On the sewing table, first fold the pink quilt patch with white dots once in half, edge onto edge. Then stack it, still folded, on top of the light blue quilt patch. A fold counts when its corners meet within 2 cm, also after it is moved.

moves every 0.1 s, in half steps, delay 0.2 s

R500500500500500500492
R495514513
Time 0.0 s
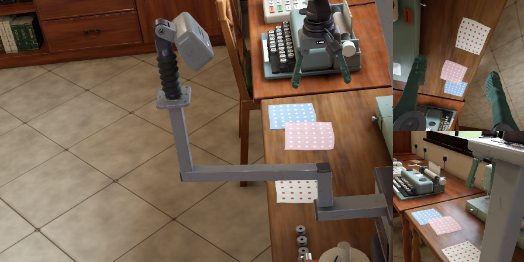C533 R545690573499600500400499505100

R488536534500502500482
R483556552
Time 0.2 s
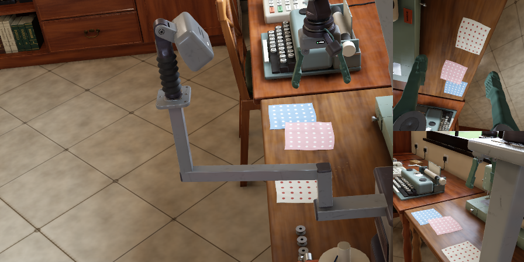C533 R544691574499600500400499505092

R478566564503504500487
R478572570503504500500
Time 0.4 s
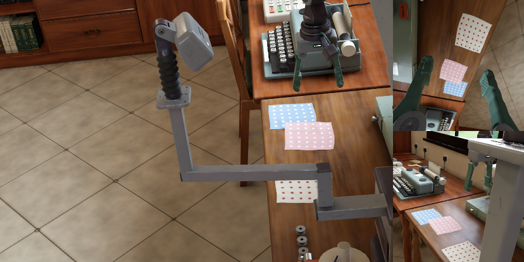C533 R543697580500600499400500506081

R477576572503504500487
R477578572503504500500
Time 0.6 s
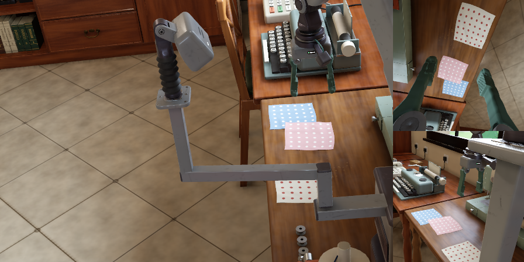C533 R540704587500600500400500508069

R477578569503504500487
R478580567503504500500
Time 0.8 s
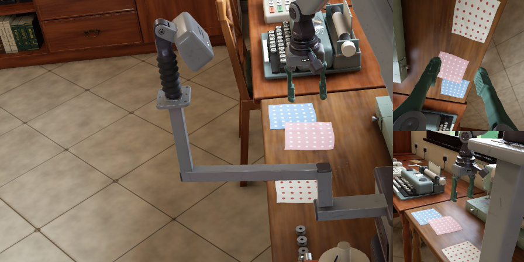C533 R537713595500600500400500509058

R478580567503504500487
R480580566504504499500
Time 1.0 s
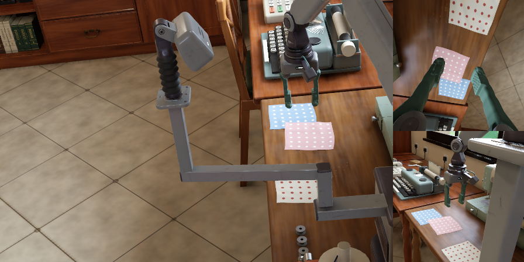C533 R535721602500600501401500511046

R480582563504504499500
R481586559504504502500
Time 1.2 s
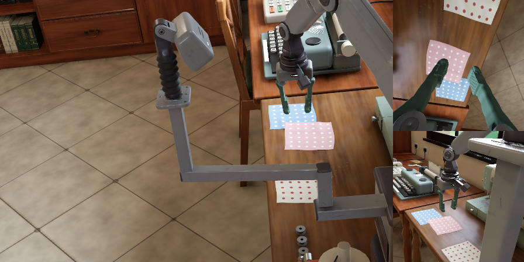C533 R533730609501600501401501512035

R483590555504504502500
R486582543503504500500
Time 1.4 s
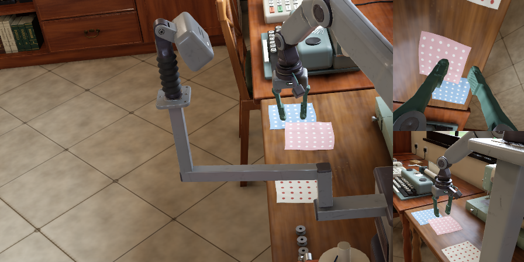C533 R531740615501600502401500514035

R489568527
R494544514503502500500
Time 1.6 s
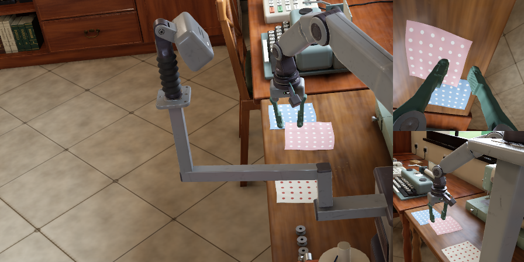C533 R529749620501600502401501515035

hold
hold
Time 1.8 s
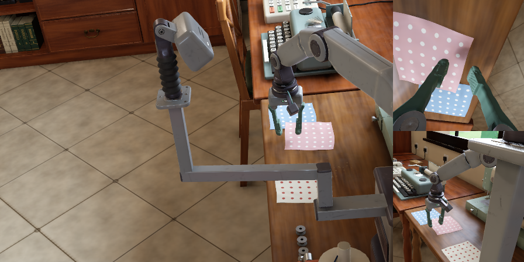C533 R528754621501600503401501516035

hold
R500500500
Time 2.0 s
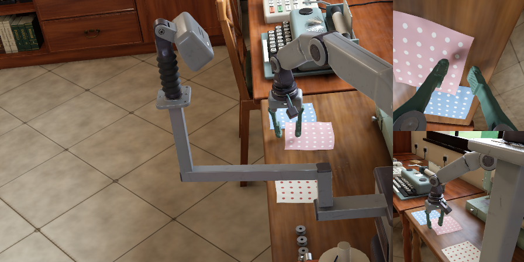C533 R528754622501600503401500516035

R501502501
R503506506
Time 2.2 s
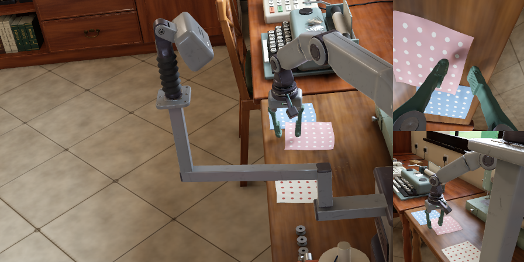C533 R528754622501600504401500516035

R504508507
R504510507
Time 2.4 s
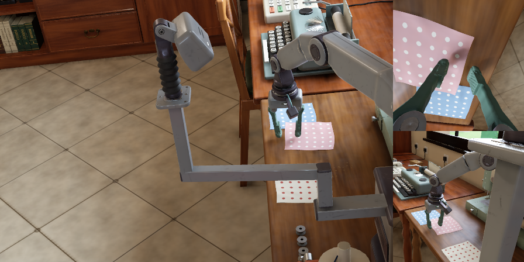C533 R529755622501600504401500516035

R504510507
R503510506
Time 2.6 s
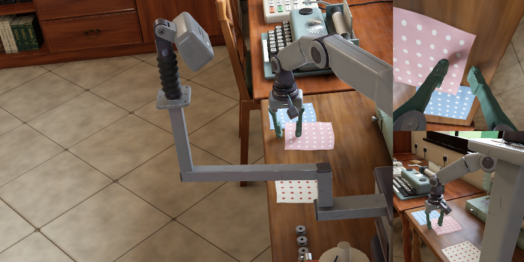C533 R529756623501600503401500516035

R501510501
R500500500
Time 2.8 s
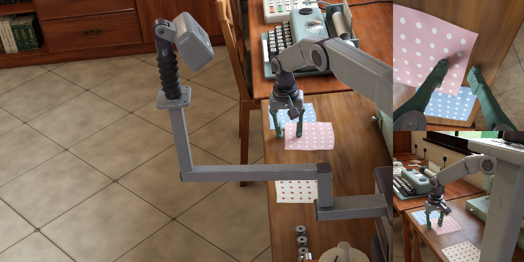C533 R529757624501600503401500516035

hold
hold
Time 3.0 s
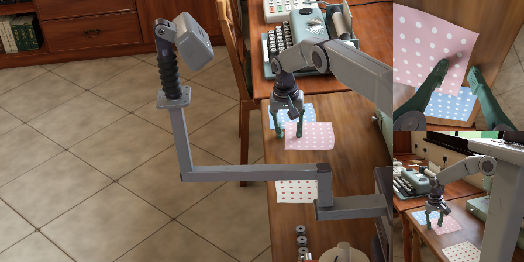C533 R529757623501600503401501516035

hold
hold
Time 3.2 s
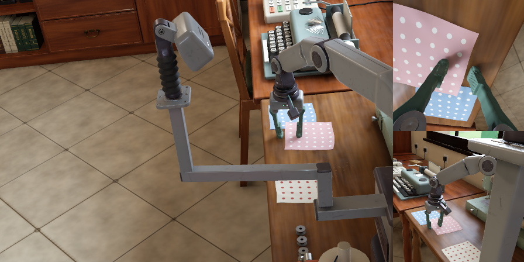C533 R529757624501600503401500516035

hold
R504502499500500500491
R509504497500500500482
R510506499
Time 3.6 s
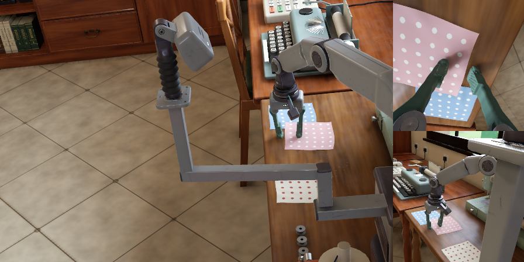C533 R529757624501600503401500516035

R510504499500500500492
R511504497
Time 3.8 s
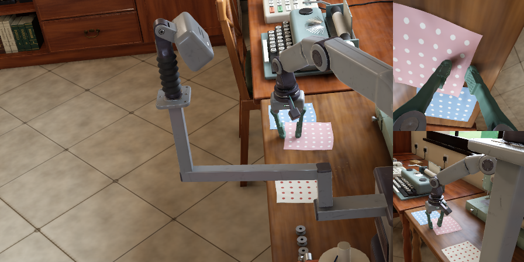C533 R530757623501600504401500516017

R510504499500500500495
R510504499
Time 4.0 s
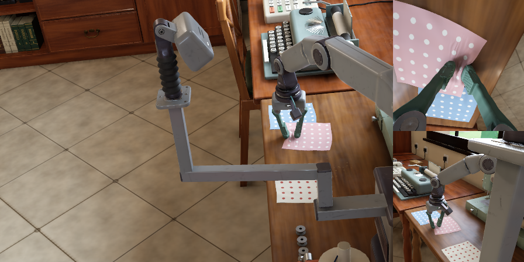C533 R531757623501600504401500516008

R509504497
hold
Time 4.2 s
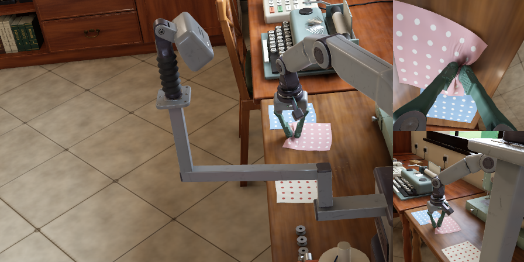C533 R532758623501600503401500516002

hold
R501504499
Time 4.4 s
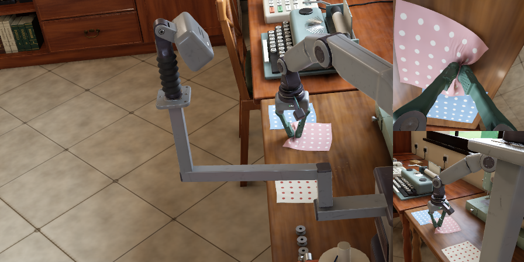C533 R533758623501600504401500516002

hold
R501502499
R506490497
R510476496
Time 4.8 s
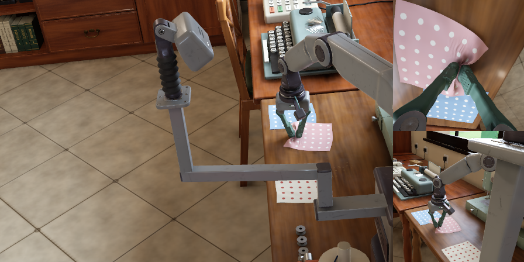C533 R533758623501600504401500516002

R517466495499502501500
R526466492499504501500
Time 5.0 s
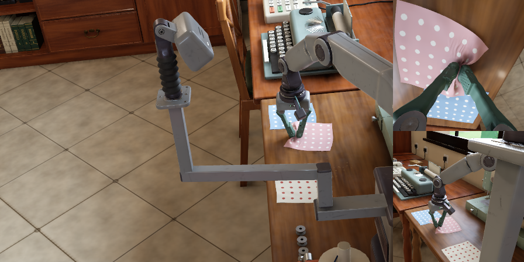C533 R534756623501600503401501516002

R534474490500504500500
R539486488500506500500
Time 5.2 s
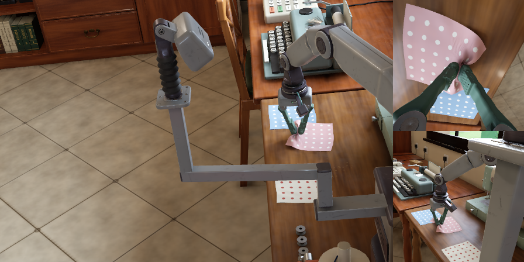C533 R536752622501600503401500517002

R543504487500506500490
R544516488500506500500
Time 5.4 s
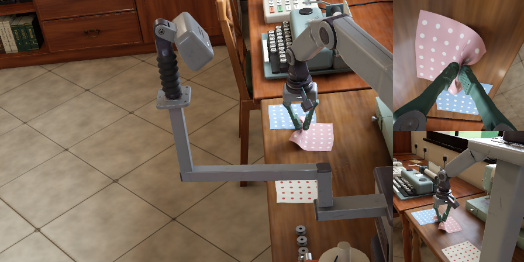C533 R540750621501600503402500518002

R533520491500504500500
R521518494500504500518
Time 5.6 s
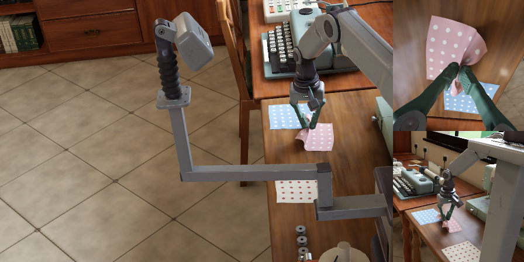C533 R545751620500600503402500521002

R513510496
R507500499500500500531
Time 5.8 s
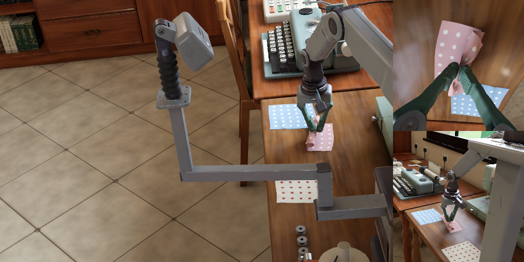C533 R548753619500600504403500522003

R503488500500500500500
R501480499501500499500
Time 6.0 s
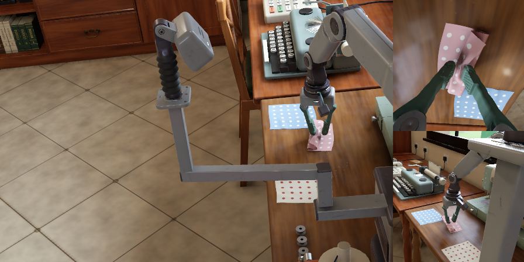C533 R549754619500600503403500523024

R499472501513500496500
R496468504524500494500
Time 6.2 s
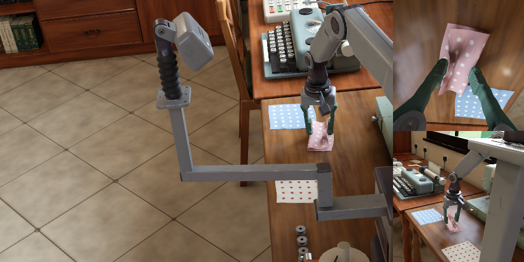C533 R550752618500600504403500523038

R494476503518500496500
hold
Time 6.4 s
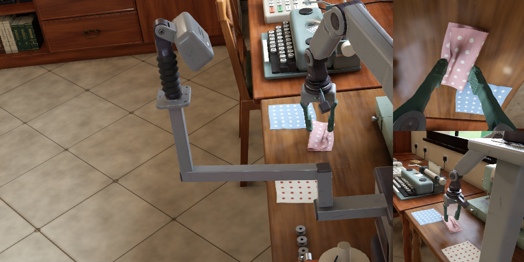C533 R549749619502599510403500523038

hold
hold
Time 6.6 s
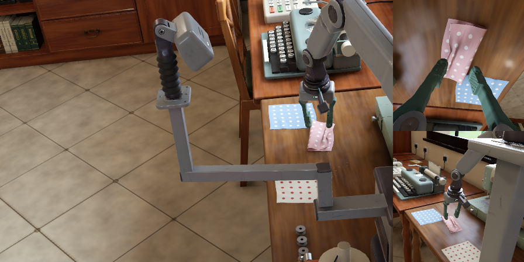C533 R549747619503599516403499523038

R507528504509500497493
R511554506517498495500
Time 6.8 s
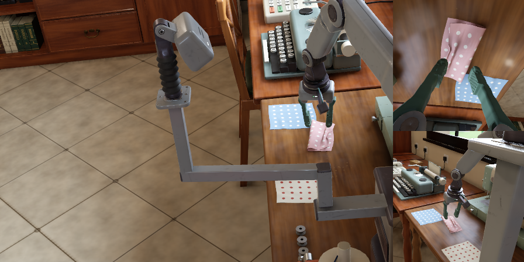C533 R549747619503599516403500523038

R507552502
R501534501504500499492
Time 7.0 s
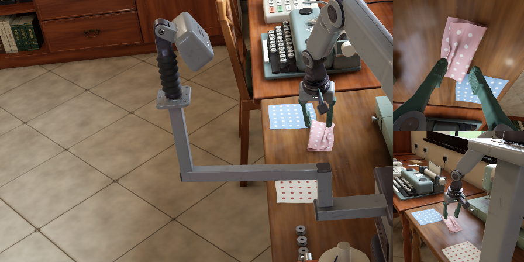C533 R550751620505598520403500523032

R504518502
R507508496500500500492
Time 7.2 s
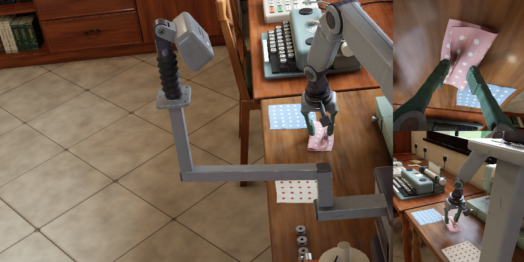C533 R550756620505597523403500522028

R511510495
R514508495499500499493
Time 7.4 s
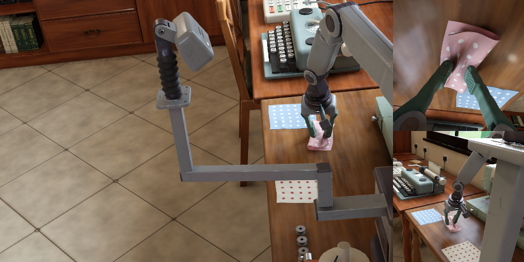C533 R551756620505597524403500523020

R517508495499500499493
R517508495499500499495
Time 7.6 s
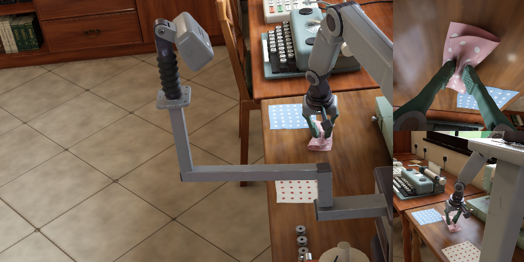C533 R551757620505597524403499522011

R514506495
R510500496
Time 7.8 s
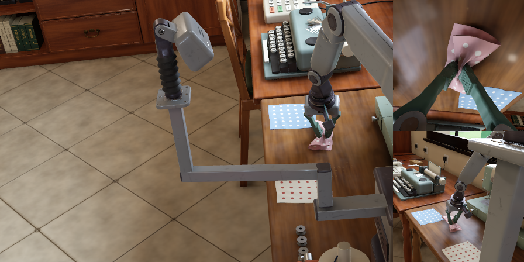C533 R553757619505597524403499523004

R504476499
R500454503500500500500
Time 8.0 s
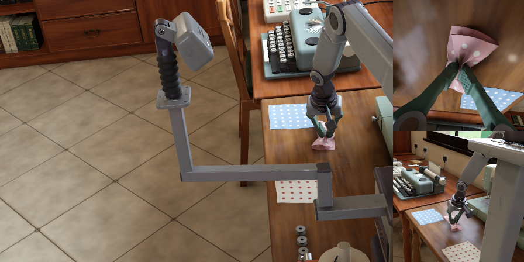C533 R554757619505597524403500523002

R499462501
R500486500
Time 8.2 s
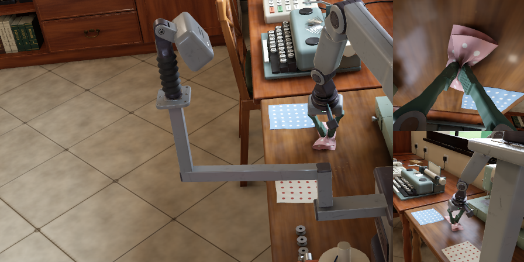C533 R554754619505597524403500523002

R500498500
hold
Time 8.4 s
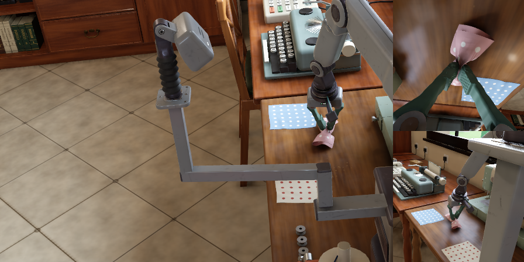C533 R554750619505597524403500523002

hold
hold
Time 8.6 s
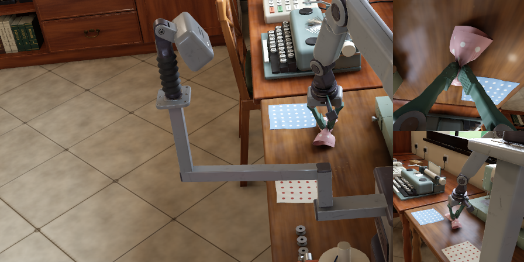C533 R554750619505597524403500523002

hold
hold
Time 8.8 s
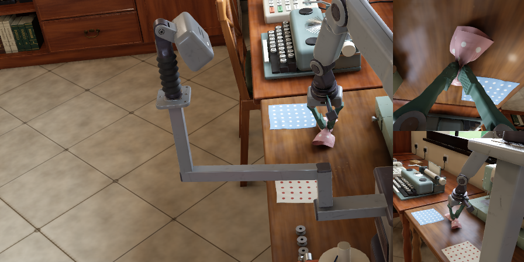C533 R554750619505597524403500522002

hold
hold
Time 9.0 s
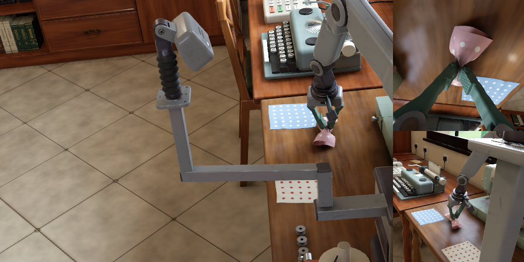C533 R554750619505597524403500522002

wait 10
R488486519501496499500
R478474540504492499500
R469472560510490499500
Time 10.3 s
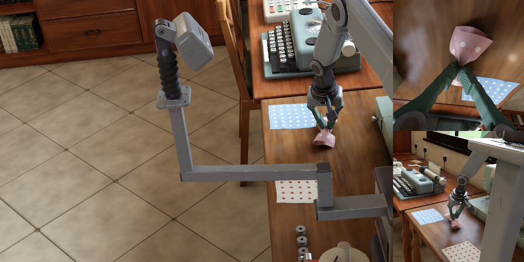C533 R554750620505597524403500522002

R463480571514490498500
R458490578518490496500
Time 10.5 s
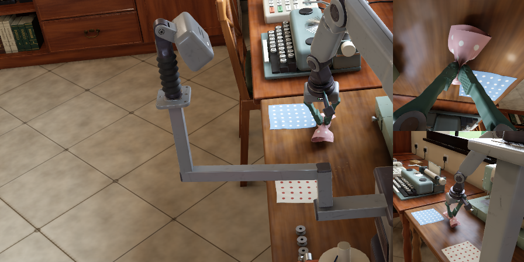C533 R551747625505596526402500519002

R460502577520488498500
R466516560520490498500
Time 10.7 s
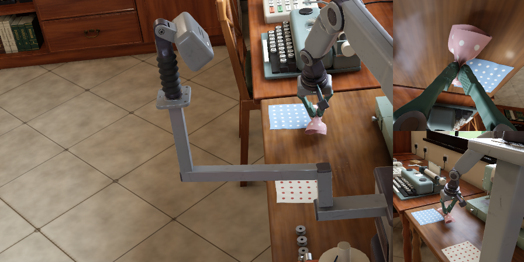C533 R547745633505595531401500515002

R475526540516492499500
R482530522510496499500
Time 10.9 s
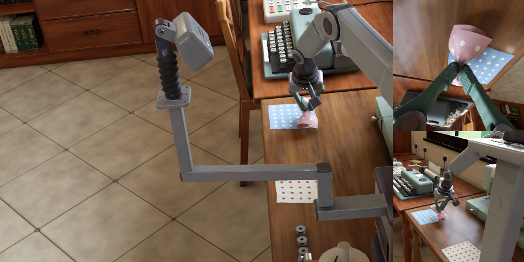C533 R542746641504592538401500511002

R488530511
R490528507
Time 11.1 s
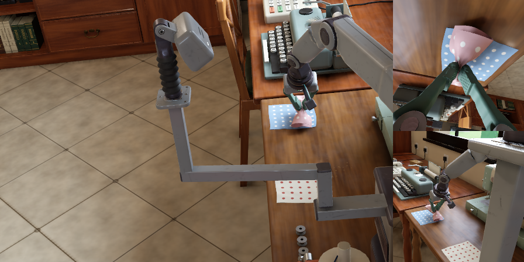C533 R540749644504590543400500508002

R489524505
hold
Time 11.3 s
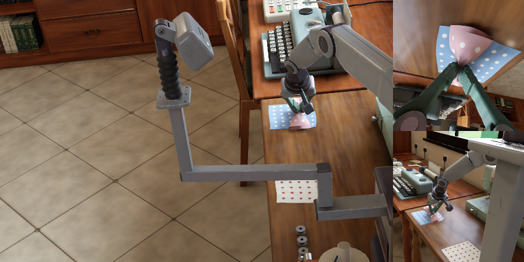C533 R539752645504590543400501508002

R499504501
hold
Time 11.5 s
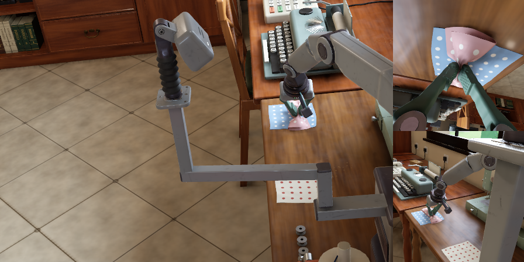C533 R537754646504590544400500508002

hold
hold
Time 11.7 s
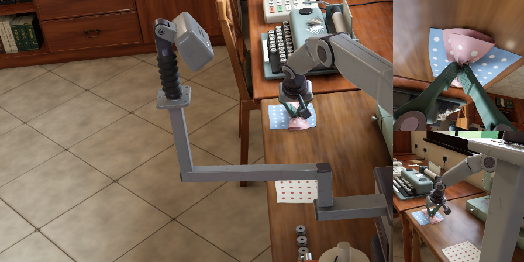C533 R537754646504590544400500508002

R500500500
R500504500
R503510500
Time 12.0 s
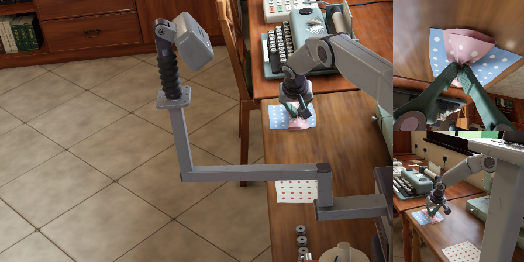C533 R538754646504590544400500508002

R504512502
R501512501
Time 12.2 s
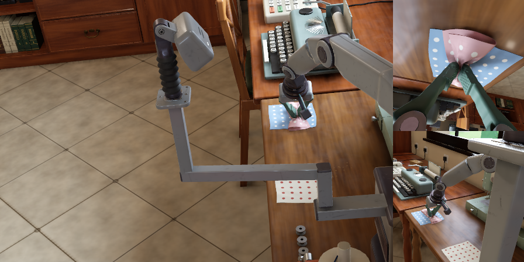C533 R538755646504590544400500508002

R500512500
R500500500
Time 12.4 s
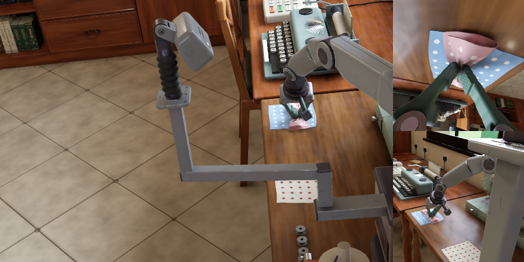C533 R538756646504590544400500508002

hold
hold
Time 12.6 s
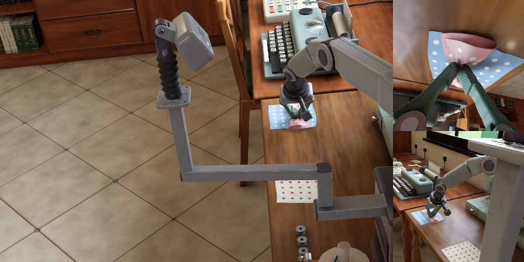C533 R538756646504590544400500508002

hold
hold
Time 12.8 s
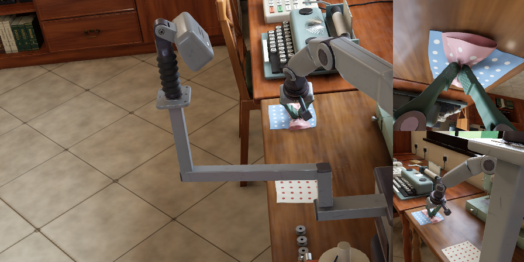C533 R538756646504590544400500508002

hold
R496502498500500500510
R492502500500500500519
R489502500
